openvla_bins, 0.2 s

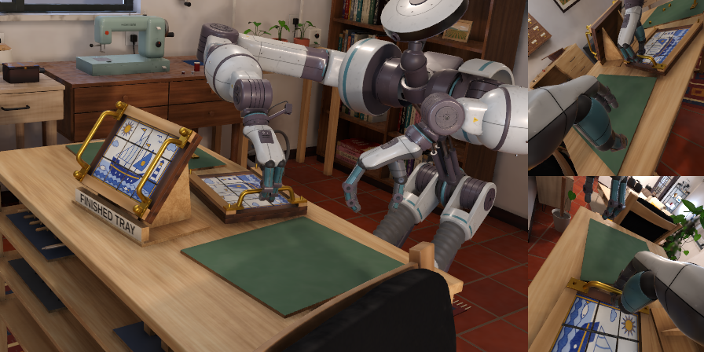R 10 43 1811, -7 93 36, 29 37 -88, 0, tips 20 51 151, 29 66 155, 6 63 152. L 250 60 1648, -8 94 32, 100 6 6, 66, tips 21 -15 153, 30 -101 155, 5 -101 154. Base. Camera 693, 8 -94 -32

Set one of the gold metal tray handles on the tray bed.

128 128 128 128 128 128 0 128 127 128 128 129 128 128 129 128 128 128 128 128 128 128 141 128 128 128 128 128 128 128 128 128 128 128 128
